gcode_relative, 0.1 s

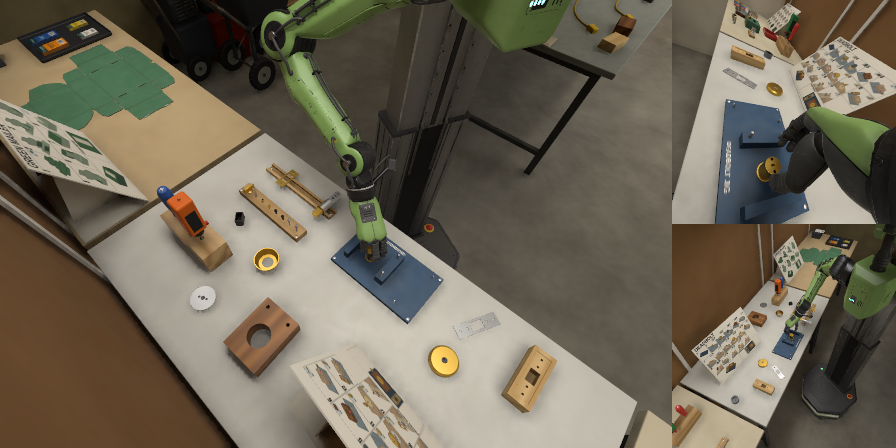R 243 -325 78, 3 4 -100, 99 -13 2, 44, tips 15 17 124, 24 76 126, 6 76 125, -10 40 66. Base. Camera 597 -556 806, -51 19 -84, 34 94 1

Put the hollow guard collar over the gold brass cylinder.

G91 G1 X2.7 Y-7.1 Z2.5 A-0.1 B-0.4 C1.4 S67.3
M100 (thumb) 0.0 -8.6 0.0
M100 (index) 0.0 8.7 0.0
M100 (middle) 0.0 8.3 0.0
